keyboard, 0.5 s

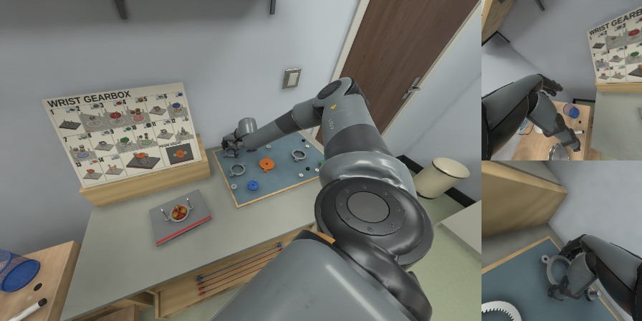R -51 577 643, 0 100 2, -65 -1 76, 64, tips 16 6 124, 27 86 125, 6 87 125, -13 40 61. L -438 170 120, 0 100 0, 88 0 -47, 96, tips 17 13 122, 29 -106 123, 6 -107 125, -18 -107 121. Base. Head -38 45. Camera 602, 0 71 71, 100 0 0

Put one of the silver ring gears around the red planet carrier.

R> r14 s1 x15 ring 0 1 -3
